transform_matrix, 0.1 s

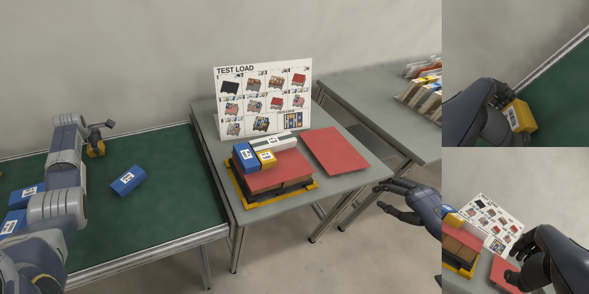R 431 -360 172, 64 30 -71, 64 30 71, 23, tips 15 28 125, 21 65 126, 4 65 125, -12 66 121, -28 67 110. L 630 580 29, -5 11 -99, -89 -45 0, 52, tips 15 -13 125, 21 -80 126, 4 -80 125, -12 -80 122, -27 -81 109. Base. Camera 113 11 643, 68 8 -73, 12 -99 0
right matrix: -0.428 0.640 0.638 0.431 0.904 0.302 0.303 -0.360 0.001 0.706 -0.708 0.172; gripper: 0.023; thumb: 0.015 0.028 0.125; index: 0.021 0.065 0.126; middle: 0.004 0.065 0.125; ring: -0.012 0.066 0.121; little: -0.028 0.067 0.110
left matrix: 0.449 -0.892 -0.055 0.630 -0.885 -0.453 0.107 0.580 -0.120 0.000 -0.993 0.029; gripper: 0.052; thumb: 0.015 -0.013 0.125; index: 0.021 -0.080 0.126; middle: 0.004 -0.080 0.125; ring: -0.012 -0.080 0.122; little: -0.027 -0.081 0.109
base: 0.000 0.000 0.000

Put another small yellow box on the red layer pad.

right matrix: -0.428 0.640 0.638 0.431 0.904 0.302 0.303 -0.360 0.002 0.706 -0.708 0.172
left matrix: 0.449 -0.892 -0.054 0.630 -0.885 -0.453 0.107 0.580 -0.120 0.000 -0.993 0.029; gripper: 0.037; thumb: 0.015 -0.020 0.124; index: 0.021 -0.076 0.125; middle: 0.004 -0.078 0.125; ring: -0.012 -0.075 0.122; little: -0.027 -0.077 0.109
